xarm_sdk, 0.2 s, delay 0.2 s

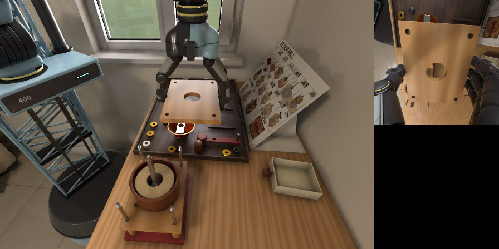R 679 190 1109, -2 0 -100, 85 53 -1, 134, tips 0 -79 177, 30 78 179, 0 78 180, -30 77 178. Camera 912 -141 1364, -46 60 -66, 81 59 -3
arm.set_servo_cartesian([679.1, 190.5, 1108.6, -179.3, -0.6, 122.1])
arm.set_gripper_position(748)
arm.move_thumb(0.0, -79.5, 177.2)
arm.move_index(30.3, 77.9, 178.6)
arm.move_middle(0.0, 77.9, 179.5)
arm.move_ring(-30.3, 77.3, 178.0)

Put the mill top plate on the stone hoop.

arm.set_servo_cartesian([689.5, 112.3, 1118.5, -179.3, -0.6, 122.1])
arm.set_gripper_position(665)
arm.move_thumb(0.0, -48.6, 180.5)
arm.move_index(30.3, 59.1, 181.5)
arm.move_middle(0.0, 64.4, 181.9)
arm.move_ring(-30.3, 57.5, 181.0)
